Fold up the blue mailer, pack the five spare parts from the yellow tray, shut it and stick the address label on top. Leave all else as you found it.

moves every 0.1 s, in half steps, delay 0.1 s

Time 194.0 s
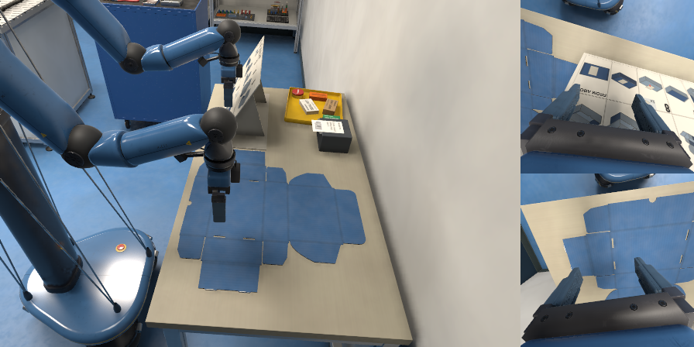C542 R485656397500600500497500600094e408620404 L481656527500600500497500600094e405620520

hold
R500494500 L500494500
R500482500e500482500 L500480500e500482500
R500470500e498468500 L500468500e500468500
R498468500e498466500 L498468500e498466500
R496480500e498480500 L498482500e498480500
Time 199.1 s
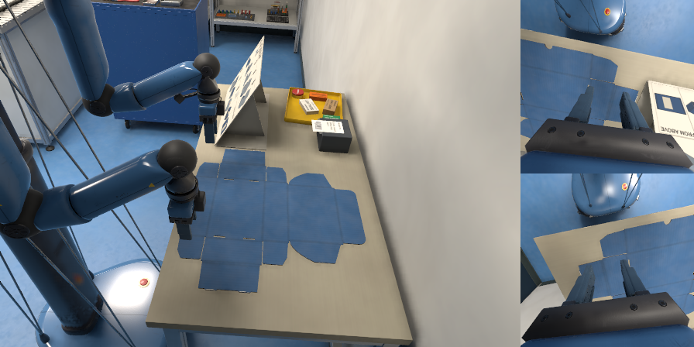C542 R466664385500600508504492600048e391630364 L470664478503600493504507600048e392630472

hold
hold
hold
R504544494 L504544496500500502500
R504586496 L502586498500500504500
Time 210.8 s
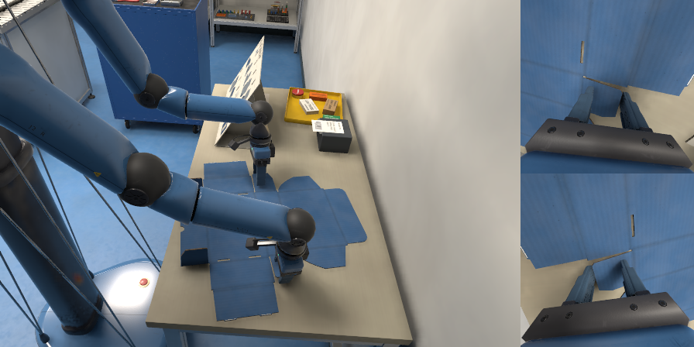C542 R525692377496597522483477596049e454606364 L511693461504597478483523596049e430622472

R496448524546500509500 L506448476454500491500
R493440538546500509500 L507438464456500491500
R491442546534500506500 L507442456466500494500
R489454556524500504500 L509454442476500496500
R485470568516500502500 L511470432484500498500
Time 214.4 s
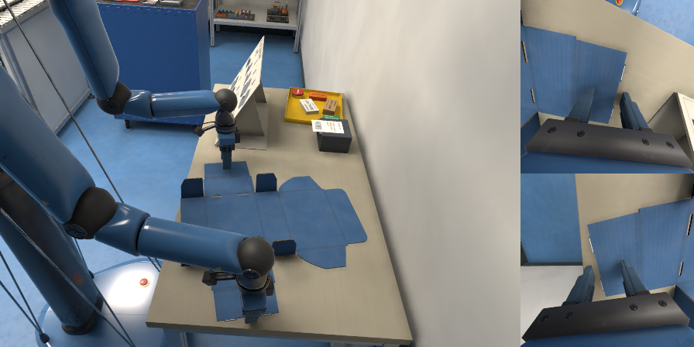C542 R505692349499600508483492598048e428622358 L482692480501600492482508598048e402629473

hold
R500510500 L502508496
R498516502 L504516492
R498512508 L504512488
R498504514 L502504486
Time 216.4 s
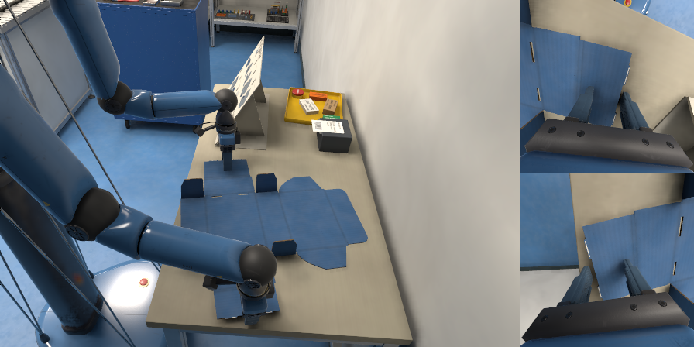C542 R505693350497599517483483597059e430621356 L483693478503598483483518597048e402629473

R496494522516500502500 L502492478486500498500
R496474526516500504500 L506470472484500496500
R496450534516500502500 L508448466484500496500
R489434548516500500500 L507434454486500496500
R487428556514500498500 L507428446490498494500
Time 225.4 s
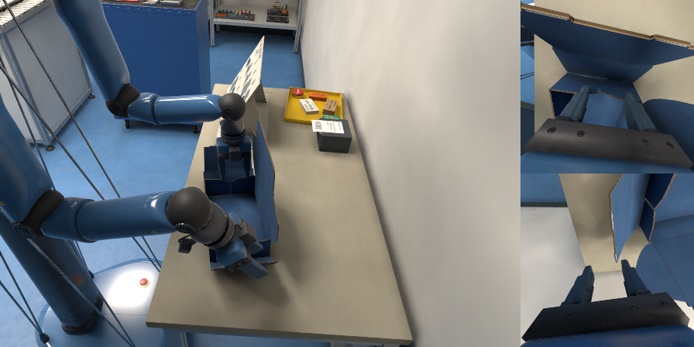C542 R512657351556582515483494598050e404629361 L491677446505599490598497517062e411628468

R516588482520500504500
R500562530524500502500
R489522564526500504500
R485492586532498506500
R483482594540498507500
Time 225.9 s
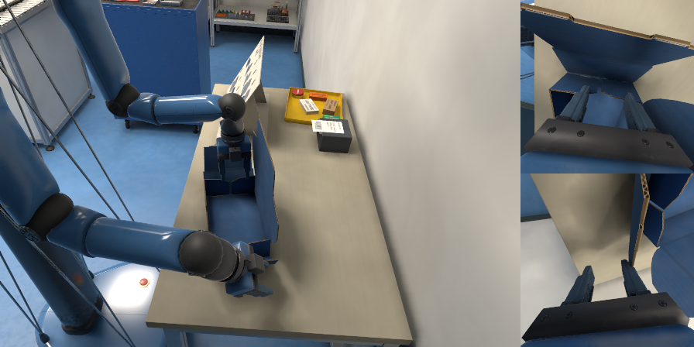C542 R513668359552578534484470594050e405629360 L491677446505599490598497517062e411628468

R483492598542500507500
R485508596538500507500
R487520580528498504500
R489528562514498502500
R491528548500498500500
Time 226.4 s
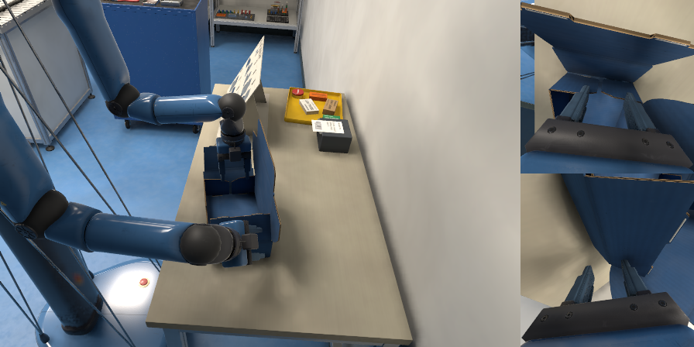C542 R509671382549567555486443581050e401629362 L491677446505599490598497517062e411628468

R493526542488498498500
R494530536468500496500
R494536530450500493500
R496540520442498491500
R498542510442498491500
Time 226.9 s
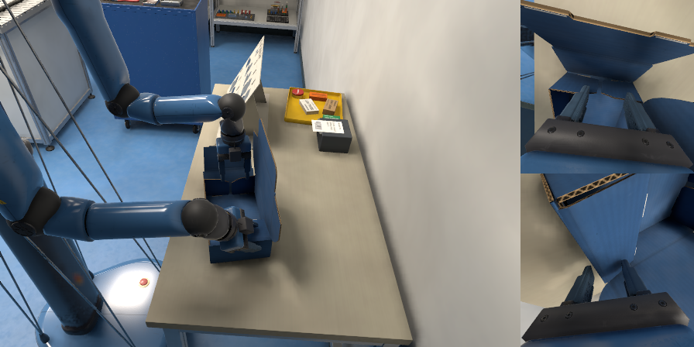C542 R507679390553579532483473595050e397630364 L491677445505599490598497517062e411628468

R502540498452500491500
R504538490466500494500
R504530484482500496500
R504520484
R502510488
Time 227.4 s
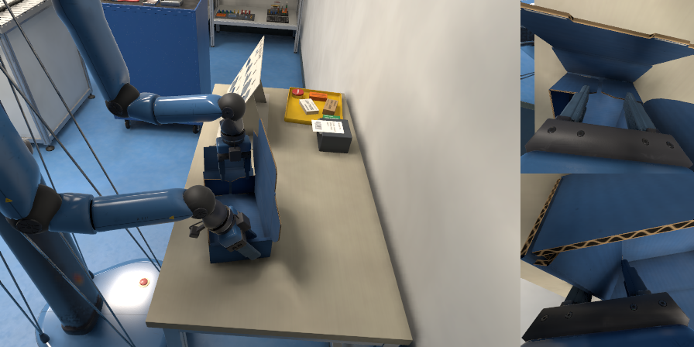C542 R507688388557582510483500598050e397630365 L491677446505599490598497517062e411628468

hold
hold
hold
R502500498500500500460 L494512500502500504488
R502500498500500500460
R500500500498500500460
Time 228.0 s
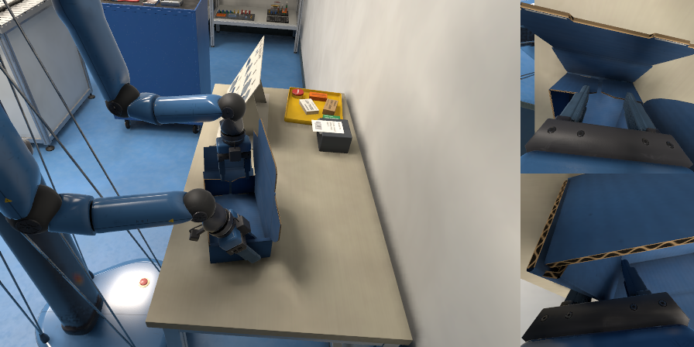C542 R508688388557582511483499598050e397630365 L491677446505599490598497517062e411628468

R500500500
R500500500500500500460
R502500500500500500468
L496512500498500504500
hold
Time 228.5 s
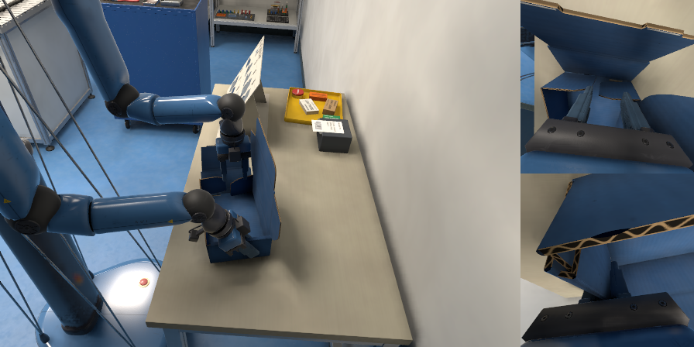C542 R507688387557582511482499598015e397630365 L491677445506599491598496518051e410628468

hold
L496512500500500504500
R502500502 L494498500
R504498500 L492476500
R504498498 L494456510504486498500
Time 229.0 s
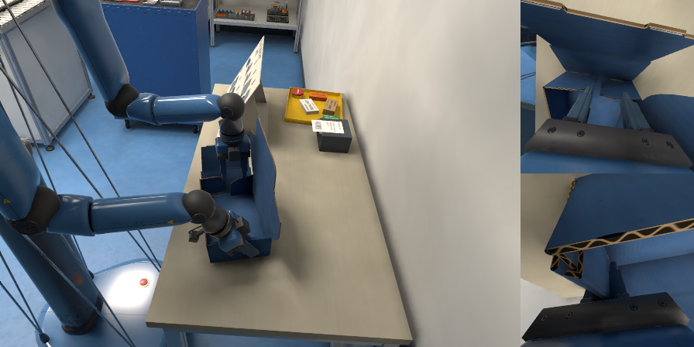C542 R508688387557582510482500598013e397630365 L490675446504599490598497518050e410628468

R500498498 L494450528514458490500
L489450542518440484500
R498498498 L487450548518436482500
L489458552512434480500
L495468554502434478500
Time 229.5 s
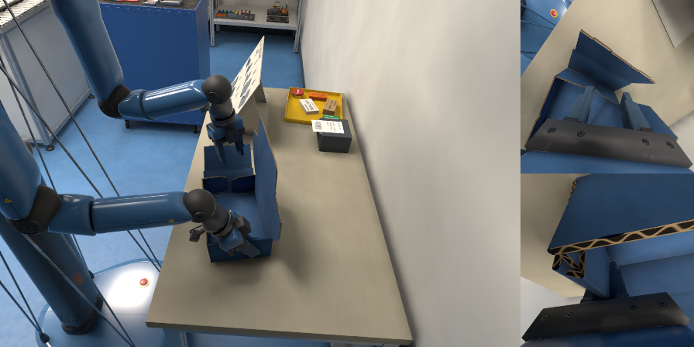C542 R508688387557582510483500598013e397630365 L488662457519598510575479563050e403629469

L499478560490438476500
L503488564478442472500
L505494564470444470500
L507496562468446468500
L507496562470446468500
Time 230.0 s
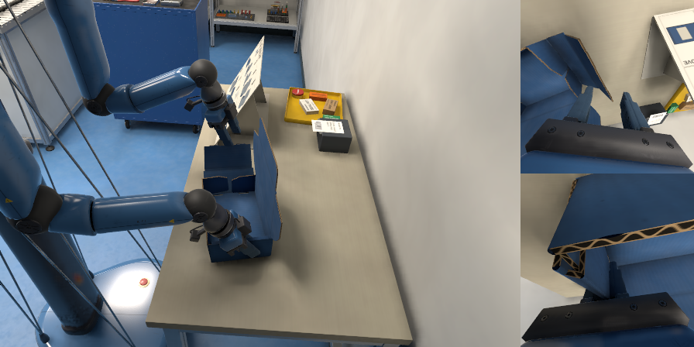C542 R508688387557582510483500598013e397630365 L489658474539592506523484596050e390630472

L507500564470446468500
L507524554468452472500
L505562536468464478500
L506568500468478484500
L511542454470492490500
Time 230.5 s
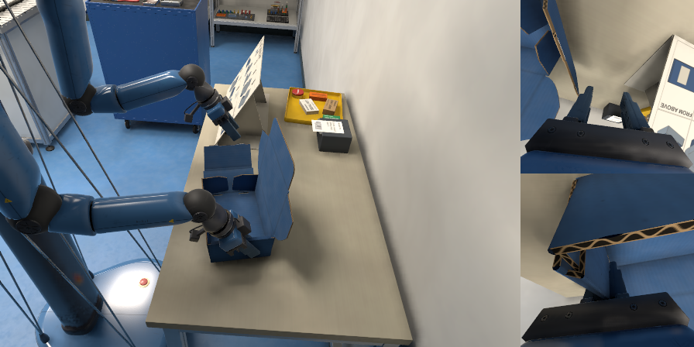C542 R508688387557582510483500598013e397630365 L491668484558581498483514598050e379629469

L513510422468498494500
L515488408462500493500
L515486404458502493500
L515498404458502493500
L515510416466502494500
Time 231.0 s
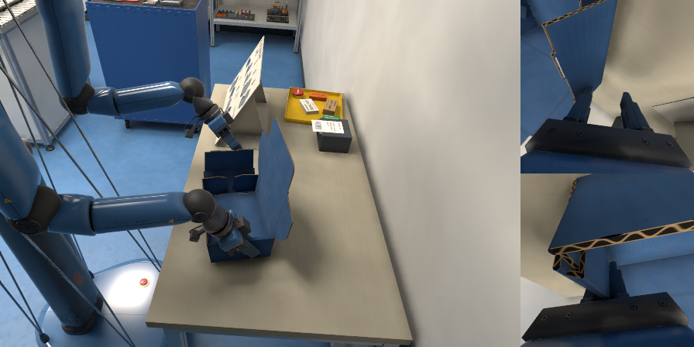C542 R508688387557582510483500598013e397630365 L495667461564572472484549586050e378629470

L511524430480502496500
L509530444
L507528456504502500500
L504528464522502504500
L504532468542502509500
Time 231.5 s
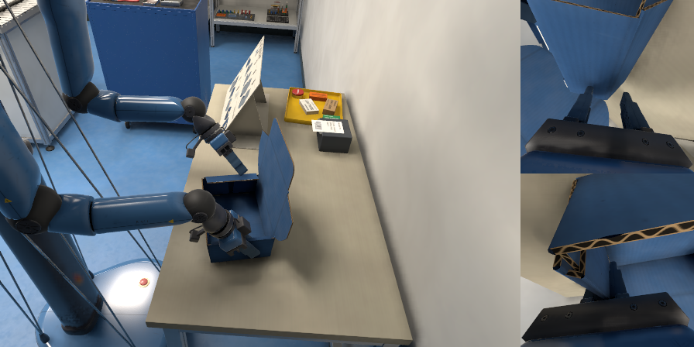C542 R508688387557582510483500598013e397630365 L497674446564570470485550585050e380629473

L502538476556502511500
L502542488560500511500
L500546500554500511500
L500544508540500509500
L498532514524500504500
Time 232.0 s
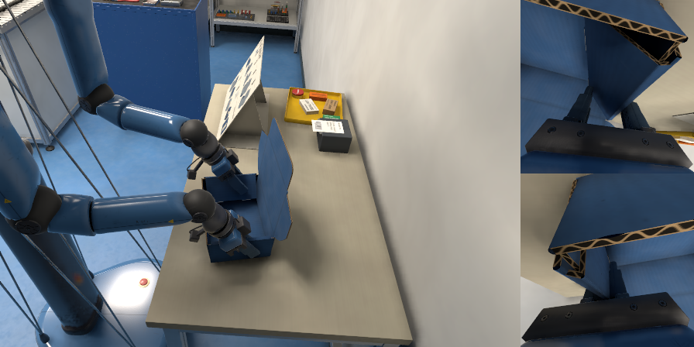C542 R508688387557582510482500598013e397630365 L498685443558582506483505598050e391630472

L496524518
L496514514
hold
hold
hold
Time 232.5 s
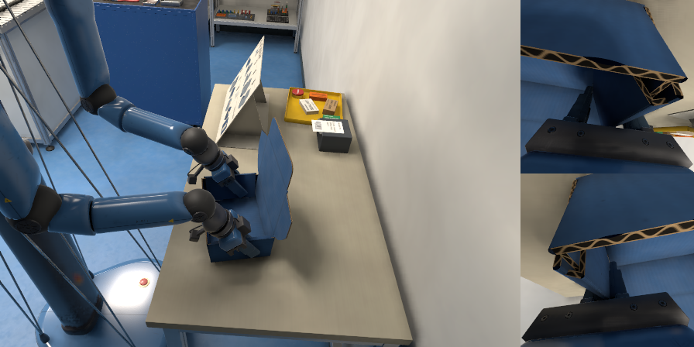C542 R508688387557582510483500598013e397630365 L497688446557582509483501599050e391630472

L500500500502500500460
L500500502502500500460
L500500502500500500460
hold
L500498500500498500463
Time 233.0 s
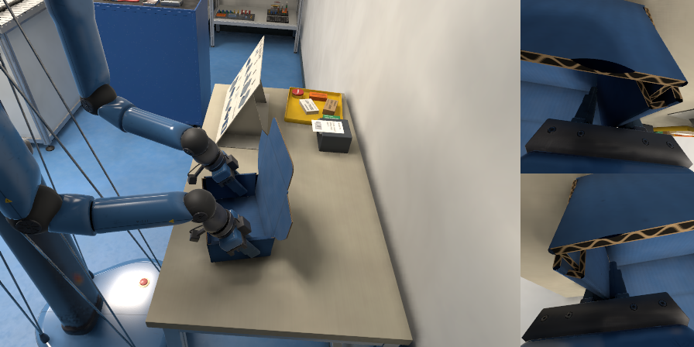C542 R508688387557582510483500598013e397630365 L497688446557582510483500599023e391630472

hold
hold
R500498500 L500498502
R500500500 L500496506
hold
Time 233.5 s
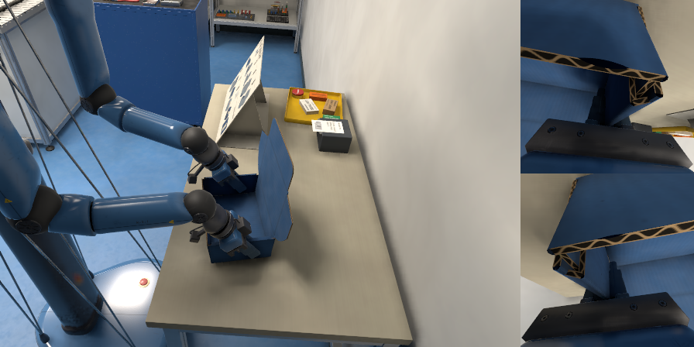C542 R508688387557582510483500598013e397630365 L497688447557582510482500598013e391630472

R500500496 L500498504
hold
hold
L498500504500500500500
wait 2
R498506498 L498504502
R498510498 L500510500
R498514498 L500512500
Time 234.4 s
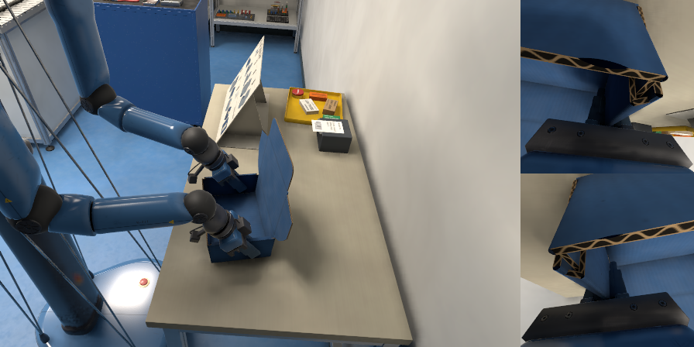C542 R508688387557582510483500598013e397630365 L497688447557582510482500598013e391630472

R500522500 L500520500500500500509
R500528500 L500526500500500500490
R500534498 L500532500500500500494
R500540498 L500538500500500500494
R498542498 L500536500500500500497
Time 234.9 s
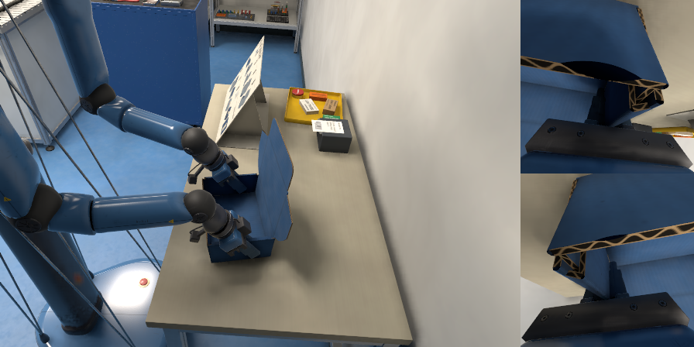C542 R508688387557581510483500598013e398629365 L497689447557582510482500598013e392630472

R498542498500500502509
hold
R498542500500500504490 L502532502502500498500
hold
R500538500502500502497
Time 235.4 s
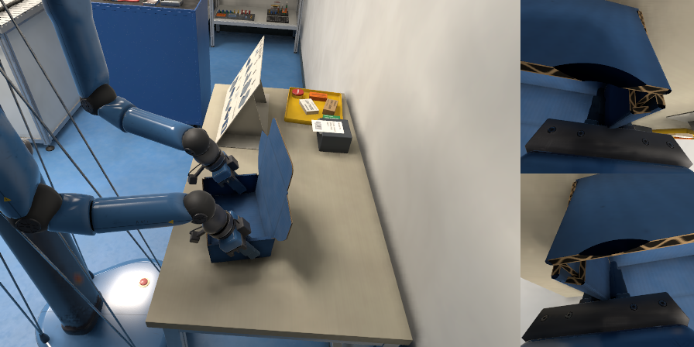C542 R508689387556582509483501599014e398630365 L497690447555583510482500598014e393630471

L502530502
hold
L502530502502500496496
L502530502502500496508
hold
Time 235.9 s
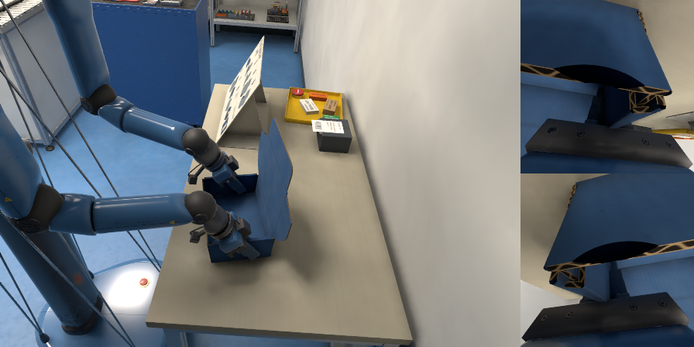C542 R508690387556582510483500599014e399630365 L497690447555583510482500598014e393630471

hold
R502518498 L502516502
R502506498 L504504502
R510502498500502498500 L514500502502502494500
R520500498500504496500 L530498500502504494500
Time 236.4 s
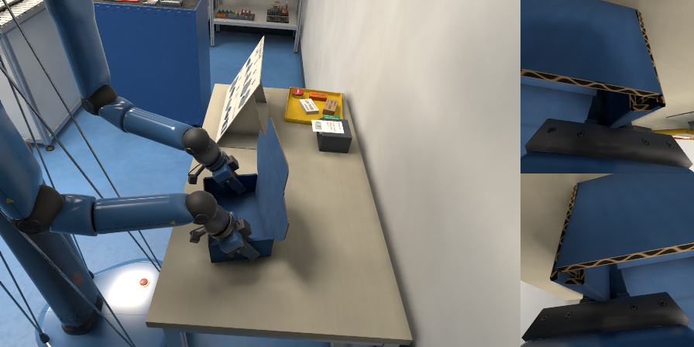C542 R508690386555583509483500599014e398630365 L498690447555583510483500598014e392630472

R534502498500506496500 L548500501502508496500
R548502497500508496500 L568502501500510498500
R564504497500512498500 L588502499500512498500
R572504497500514498500 L600504499500512498500
R574504497500514498500 L604504499500512498500
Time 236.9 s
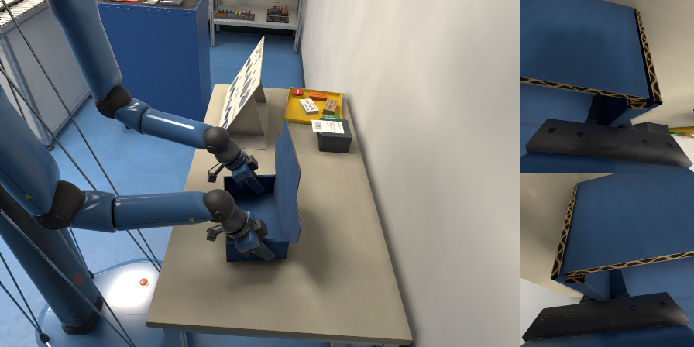C542 R522689386557582504493500600014e412628368 L518689447557582504493500600014e409628467

R572504497500512498500 L602502499500512498500
R564502497500512498500 L590502499500512498500
R552502497500510498500 L574502499500510498500
R538502499500506498500 L552500501500506498500
R524502498500504498500 L534500500
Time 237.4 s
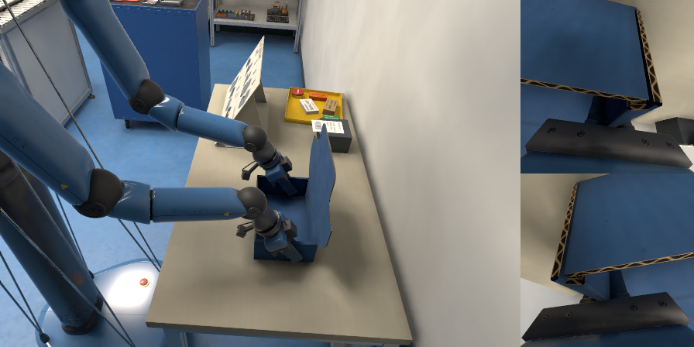C542 R538689385557582499503500600014e429622371 L540689447557582498503500600014e431621464

L518500500500502498500
hold
R500502500
hold
R500502500500500498530 L500502502500498498530
hold
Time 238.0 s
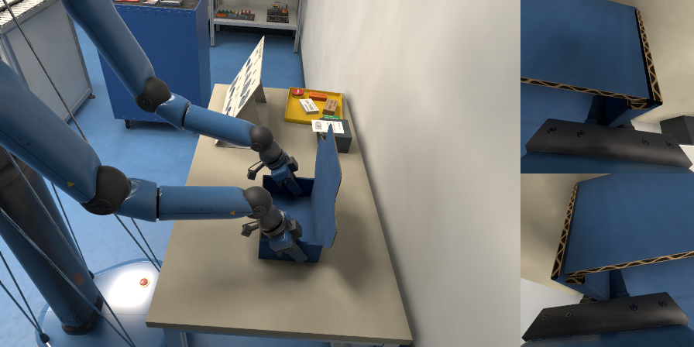C542 R539689385557582498504500600014e430621371 L542689447557582498504500600014e433620463

hold
hold
hold
hold
hold
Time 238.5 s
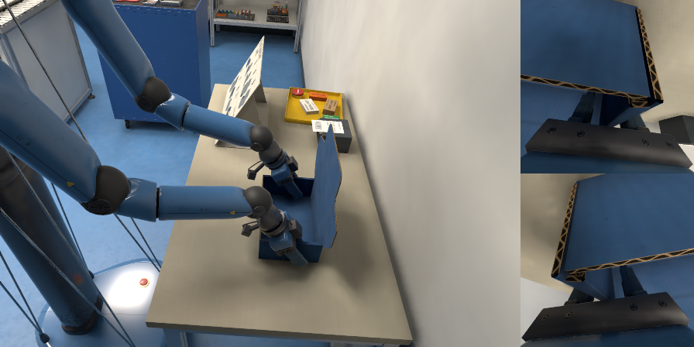C542 R540689385557582498504499600044e430621371 L542689447557582498503500600044e433620463

hold
R500506500
R500512500 L500510498
R500518500496500500500 L500516498504502498500
R500518492482500500500 L502518506518502498500
R500520484470500500500 L502520514530500498500
R500524488476500500500 L502522512522500498500
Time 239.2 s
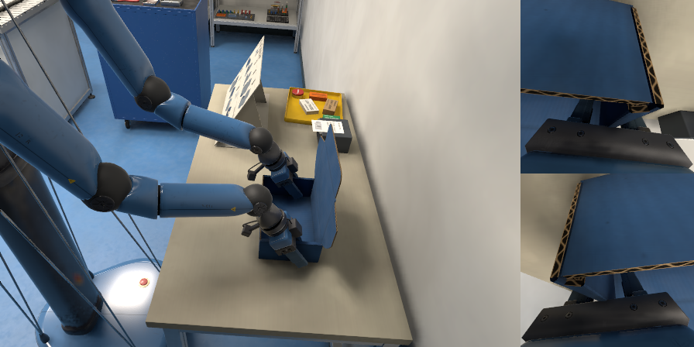C542 R539689384557582489504511599044e432620373 L542689448558581507504488599044e435619461

R500528494 L500528506
R500528498 L500528502
R500526498500500498500 L500524500
R500510504510500496500 L502510496492498498500
R502492508518500496500 L502486490482498498500
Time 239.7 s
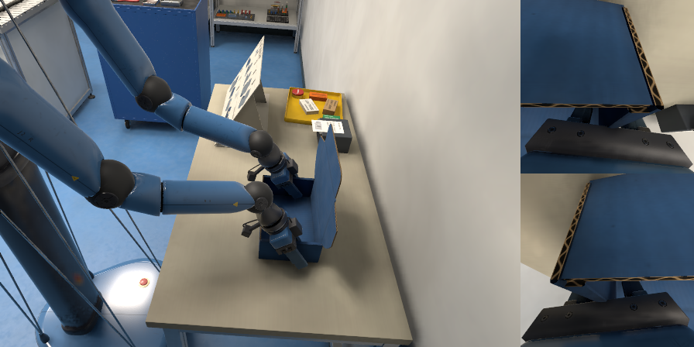C542 R539690384555583489503511599044e432620373 L542690448556582507504488599044e435619461

R502470506514500494500 L502436492482500496500
R502450504506500494500 L496390498488500496500
R496442502504500496500 L470392516494504502500
R496442502504500498500 L441420537498506506500
R498446502504500498500 L419452561502508508500
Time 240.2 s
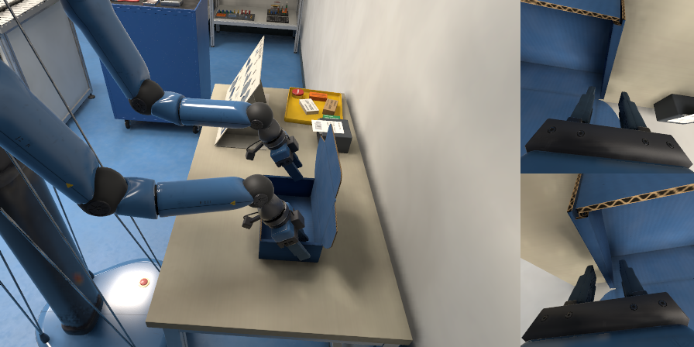C542 R539678385557582496504502600044e428622371 L536668451555583498506498600044e425624466

R500448502 L407476575504512510500
R502450502502500500500 L401486581506512512500
R502452502 L397486581506512512500
R502456500502500500500 L395484581506512512500
R500462500 L399484579506512512500
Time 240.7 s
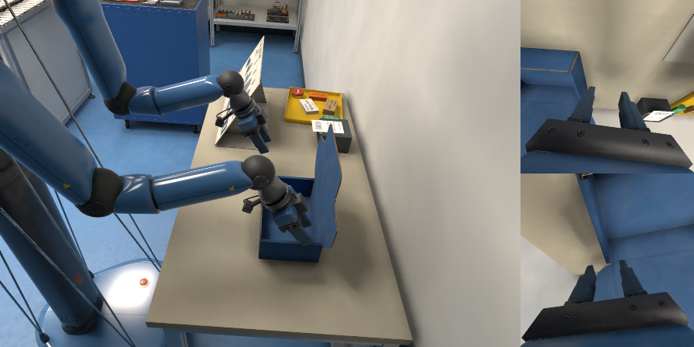C542 R540664385557582498503500600044e428622371 L509662473547588496517495598044e404629472

R498468500 L411486569506510512500
R498478500 L429490555504508510500
R502488500 L460496531
hold
hold
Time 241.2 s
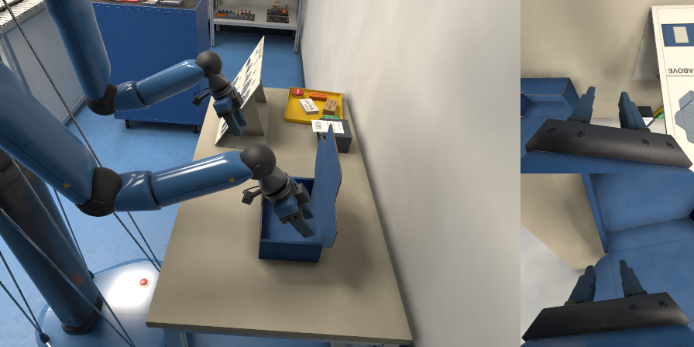C542 R539659386557582498504500600044e428622371 L494660484541591496523494597044e395630472

L500500500
L498500500502500500500
B499503495
B499508487
B498513478
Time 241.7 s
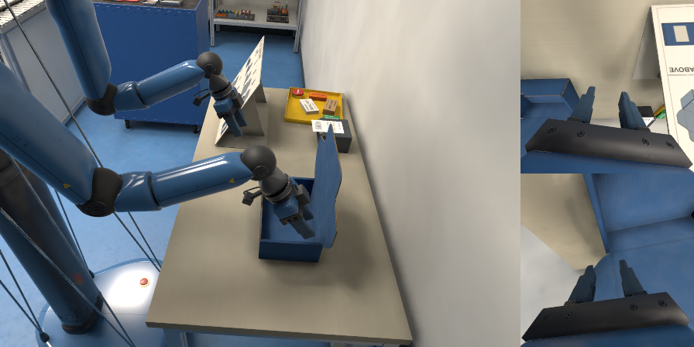C542 R539659383557582497505500600044e427622372 L494660483541591496525493597044e395630473

B498518469
B498523460
B498527452
B497531444
B497535437
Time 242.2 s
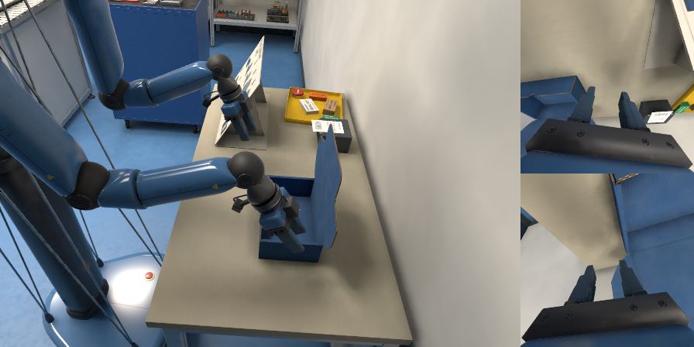C542 R530659370556582488522500598044e418622377 L503660476539591490541493591044e403630482

B497538432
B497541428
B497543425
R501500502 B497544422
B497544421
